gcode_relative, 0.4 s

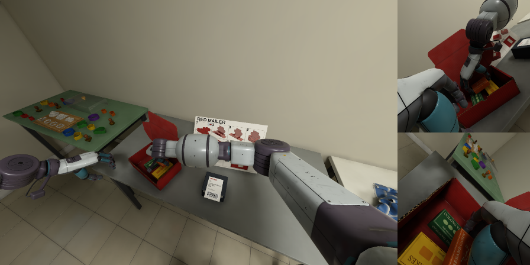R 652 235 846, 23 -17 -96, 60 80 0, 84, tips 22 2 153, 30 106 155, 6 107 155. L 496 438 965, 19 -16 -97, -74 63 -25, 42, tips 21 -27 153, 30 -90 155, 6 -89 154. Base. Head 0 42. Camera 156 0 1517, 74 0 -67, 0 -100 0

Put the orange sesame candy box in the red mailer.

T1 G91 G1 X-10.3 Y1.7 Z35.1 A0.0 B0.0 C0.0 S102.9
T1 M100 (thumb) -0.1 -10.7 -0.1
T1 M100 (index) 0.0 13.5 0.0
T1 M100 (middle) 0.0 13.1 0.1
